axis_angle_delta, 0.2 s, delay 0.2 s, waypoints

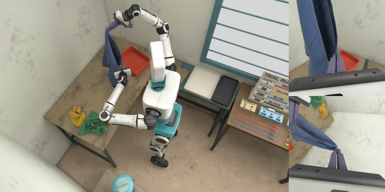R 526 -234 1512, 76 30 -57, 46 37 81, 4. L 450 -210 1183, 43 -85 -32, -86 -49 13, 3. Base. Camera -177 820 2596, 21 -48 -85, -94 -33 -4

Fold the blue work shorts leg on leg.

right position: -0.1 0.0 0.2; rotation: 0.35 -0.91 0.21 0.2; gripper: 0.0
left position: 0.0 0.0 0.0; rotation: -0.79 -0.61 -0.06 0.2; gripper: 0.0
base: 0.0 0.0 0.0
